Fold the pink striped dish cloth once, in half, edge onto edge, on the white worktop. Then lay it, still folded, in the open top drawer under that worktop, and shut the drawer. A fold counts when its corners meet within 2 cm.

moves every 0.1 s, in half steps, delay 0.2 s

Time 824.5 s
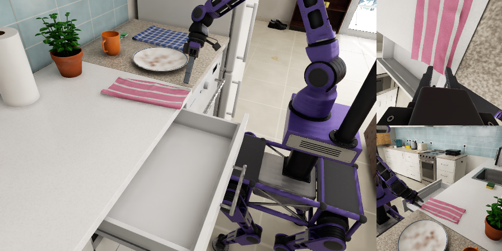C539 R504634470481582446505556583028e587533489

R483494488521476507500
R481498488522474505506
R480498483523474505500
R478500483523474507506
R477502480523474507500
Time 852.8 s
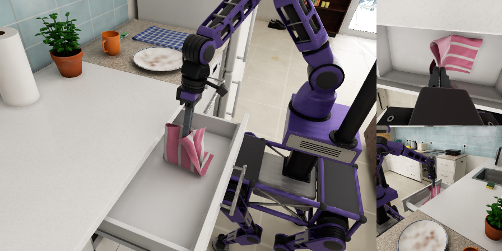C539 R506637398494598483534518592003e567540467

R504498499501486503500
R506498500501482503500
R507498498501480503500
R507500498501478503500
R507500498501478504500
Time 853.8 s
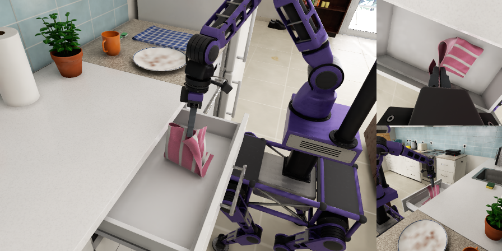C539 R509636397494598484505517598003e567540468

R507500498501478503500
R507498498501478504500
R507498498503478505500
R509500499503478503500
R508500496501478503500
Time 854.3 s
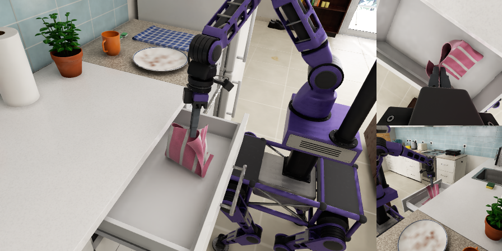C539 R511636396494598483484516597003e567540470

R506498500501480504500
R507498498501480504500
R508498496501478503500
R507500498501478503500
R506500500501482503500
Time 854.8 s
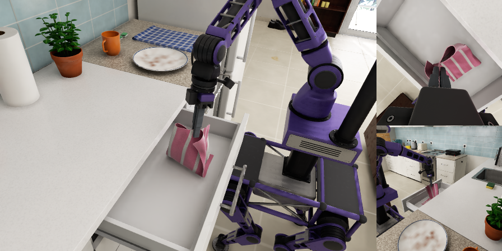C539 R513635396494598483464513593003e567540472

R506500500501484503500e496506507
R503500499
hold
hold
hold
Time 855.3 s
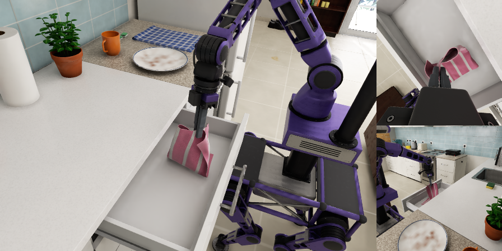C539 R515636396494598484450512586003e566541473

hold
hold
hold
hold
hold
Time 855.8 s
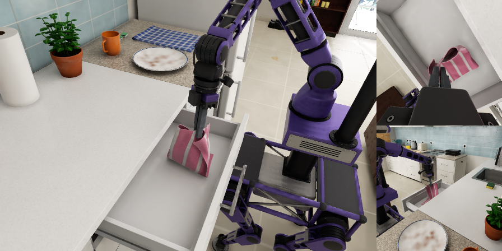C539 R515635396494598484450512586003e566541473

hold
hold
hold
hold
hold
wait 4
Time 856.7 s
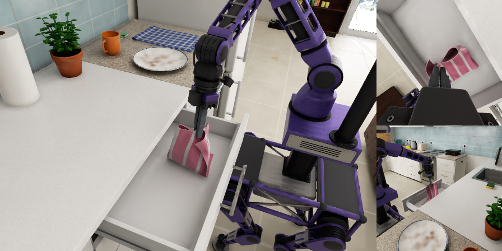C539 R515635396494598484450512586003e566541473

hold
R500500500496502499500
R500502500488508498500
R499502502480512498500
R499502504476516497500
R497504503473518493500
R497504501473518493500
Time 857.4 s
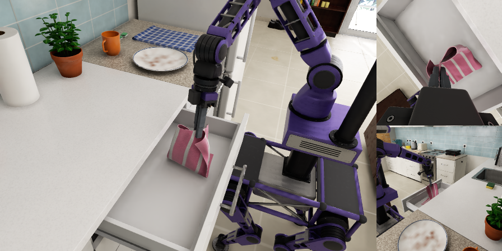C539 R515636396494597476455519587003e567542477

R499504502472518495500
R499504502472518495500
R497504503473520493500
R497502503472520495500
R497500501472518495500
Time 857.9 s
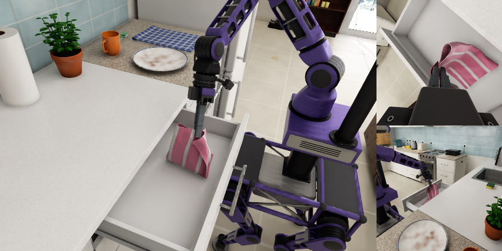C539 R514637396493588453472543586003e569545489

R497500503472518495500
R497500503472518495500
R496500505470520495500
R494502504471520493500
R497502503473518493500
